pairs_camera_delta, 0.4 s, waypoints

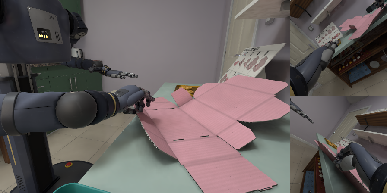R -23 42 474, 39 54 74, 42 -83 38, 0, tips 20 39 123, 20 53 124, 5 47 122, -12 71 121, -27 88 110. L -132 -58 889, 46 88 9, -83 40 40, 30, tips 56 -104 75, 26 -143 97, 4 -154 102, -17 -145 98, -40 -123 85. Base. Camera 1011, 1 -96 -27

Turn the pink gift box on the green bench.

R: position x=+24 y=+6 z=-12 rotation rx=+0.2 ry=-13.9 rz=-3.4 thumb thumb_x=-2 thumb_y=+25 thumb_z=-12 index index_x=+0 index_y=-13 index_z=-6 middle middle_x=+1 middle_y=-13 middle_z=-8 ring ring_x=+0 ring_y=+0 ring_z=+0 little little_x=+0 little_y=+1 little_z=+0 | L: position x=+1 y=+0 z=+0 grip=-1 thumb thumb_x=+0 thumb_y=+0 thumb_z=+0 index index_x=+0 index_y=+0 index_z=+0 middle middle_x=+0 middle_y=+0 middle_z=+0 ring ring_x=+0 ring_y=+1 ring_z=+1 little little_x=+0 little_y=+0 little_z=+0
